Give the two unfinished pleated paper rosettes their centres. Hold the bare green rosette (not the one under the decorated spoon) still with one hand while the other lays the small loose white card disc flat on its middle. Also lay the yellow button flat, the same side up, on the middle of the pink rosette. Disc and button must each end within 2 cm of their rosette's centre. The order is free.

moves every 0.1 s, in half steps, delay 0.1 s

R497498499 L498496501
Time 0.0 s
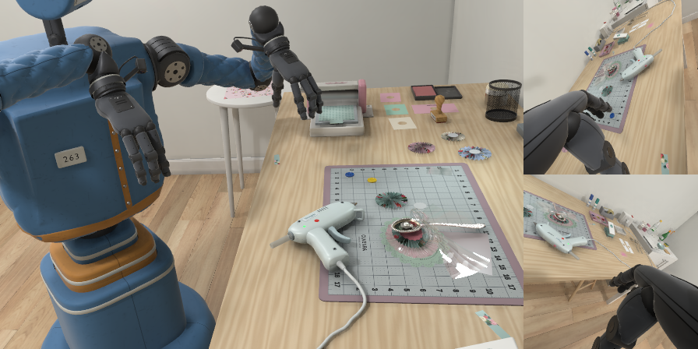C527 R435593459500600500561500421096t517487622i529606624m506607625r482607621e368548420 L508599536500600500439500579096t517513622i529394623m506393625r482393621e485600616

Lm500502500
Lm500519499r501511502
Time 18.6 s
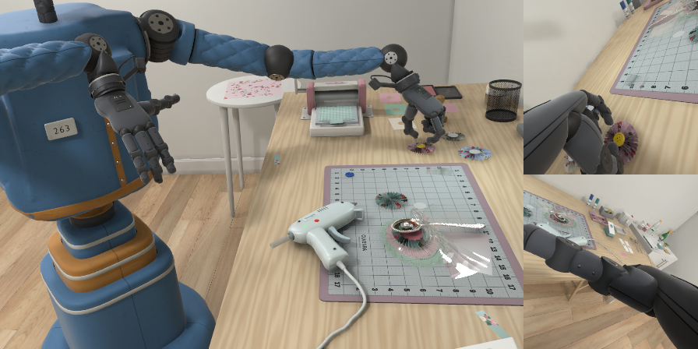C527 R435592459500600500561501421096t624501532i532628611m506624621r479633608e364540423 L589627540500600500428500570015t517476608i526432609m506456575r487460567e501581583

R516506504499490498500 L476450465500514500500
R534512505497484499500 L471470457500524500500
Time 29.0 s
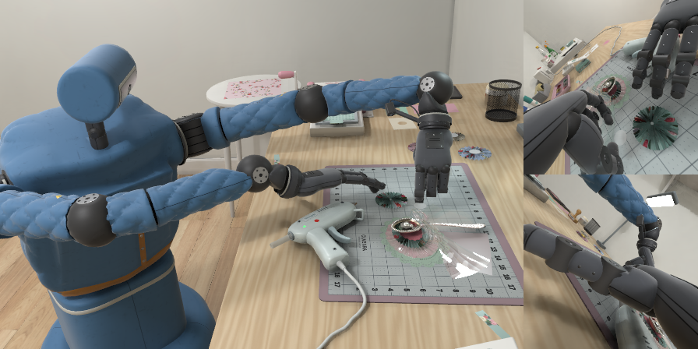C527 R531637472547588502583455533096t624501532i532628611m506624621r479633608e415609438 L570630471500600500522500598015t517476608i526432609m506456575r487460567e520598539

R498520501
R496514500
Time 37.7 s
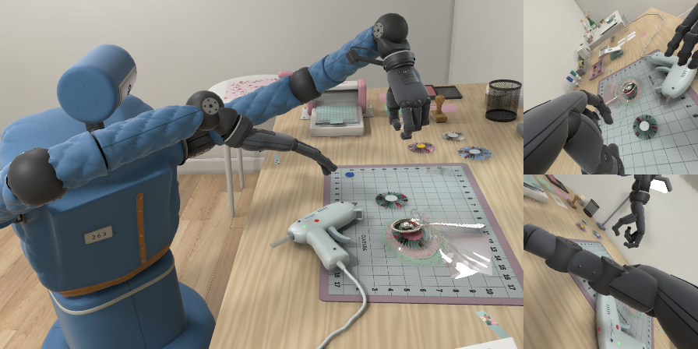C527 R502613467522597490596480519096t624501532i532628611m506624621r479633608e400580428 L564603491500600501478499598018t517478608i526430609m506456574r487460566e518594565

hold
L498496501
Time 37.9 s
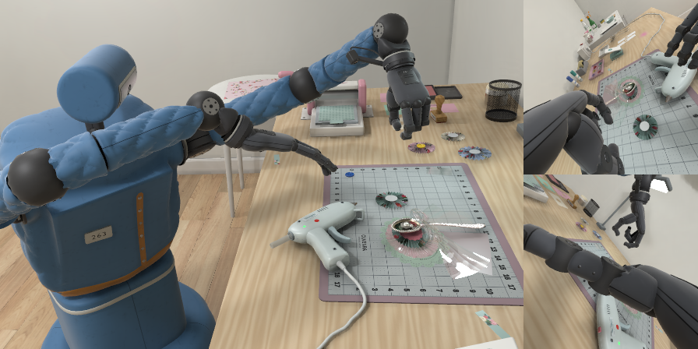C527 R502613467522597490596480519096t624501532i532628611m506624621r479633608e400580428 L564603491500600501478499598018t517478608i526430609m506456574r487460567e518594565

hold
L497496499
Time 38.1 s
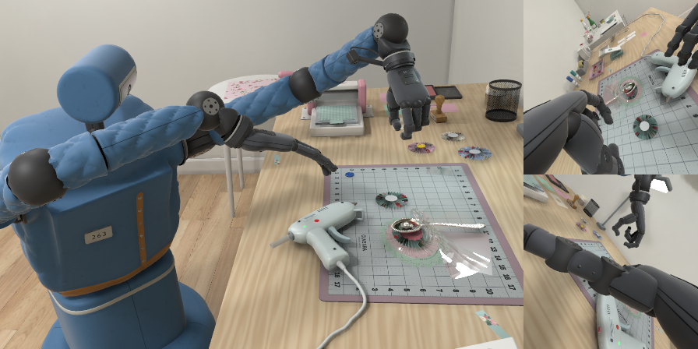C527 R502613467522597490596480519096t624501532i532628611m506624621r479633608e400580428 L564603491500600501478499598018t517478608i526430609m506456574r487460567e518594564

hold
hold
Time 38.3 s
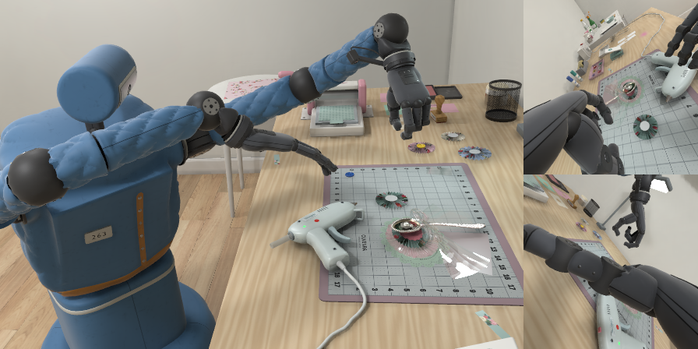C527 R502613467522597490596480519096t624501532i532628611m506624621r479633608e400580428 L564603491500600501478499598018t517478608i526430609m506456574r487460566e518594564

done
